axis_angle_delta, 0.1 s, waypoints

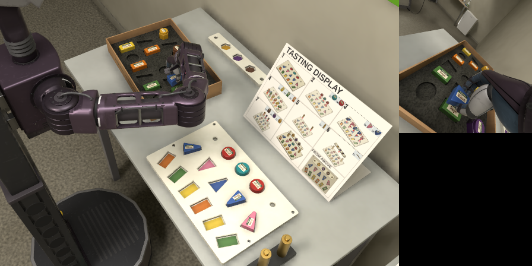R 487 7 101, 1 0 -100, 9 100 0, 22, tips 12 22 104, 20 59 105, 5 55 105, -8 33 49, -18 33 45. Base. Camera -32 -921 1119, 35 52 -78, 83 -55 0

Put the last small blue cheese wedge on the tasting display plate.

position: -2.3 -10.5 0.1; rotation: 0.25 0.63 -0.74 1.0; gripper: 0.8; thumb: 0.2 1.5 -0.4; index: -0.1 -1.0 -0.2; middle: 0.0 -0.6 -0.2; ring: 0.0 0.1 -0.1; little: 0.0 0.0 -0.1
base: 0.0 -0.1 -0.1
